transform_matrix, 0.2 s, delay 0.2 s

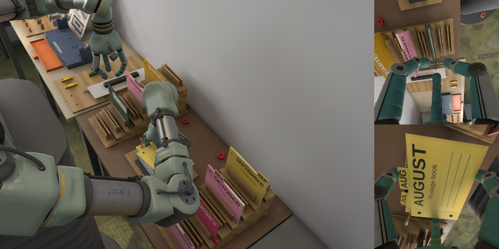R 452 -51 99, 1 -8 -100, -97 25 -2, 133, tips 0 -76 147, 64 41 144, -64 34 146. L 427 228 255, 0 0 -100, -94 -33 0, 28, tips 0 23 146, 19 -11 146, -19 -11 147. Base. Camera 137 -542 870, 43 53 -73, 81 -58 5
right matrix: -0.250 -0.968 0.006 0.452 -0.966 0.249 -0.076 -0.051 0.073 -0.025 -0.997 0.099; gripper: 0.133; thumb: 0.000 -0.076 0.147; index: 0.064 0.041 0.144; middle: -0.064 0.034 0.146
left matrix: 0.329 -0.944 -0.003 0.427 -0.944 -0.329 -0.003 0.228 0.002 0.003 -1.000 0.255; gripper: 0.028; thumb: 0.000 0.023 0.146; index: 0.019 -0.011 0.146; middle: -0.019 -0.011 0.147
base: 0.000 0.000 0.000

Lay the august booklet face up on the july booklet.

right matrix: -0.420 -0.908 0.004 0.466 -0.907 0.420 -0.028 -0.050 0.023 -0.016 -1.000 0.110; gripper: 0.118; thumb: 0.000 -0.064 0.149; index: 0.055 0.031 0.147; middle: -0.057 0.028 0.148
left matrix: 0.329 -0.944 -0.002 0.427 -0.944 -0.329 -0.003 0.228 0.002 0.003 -1.000 0.255; thumb: 0.000 0.022 0.146; index: 0.019 -0.012 0.147
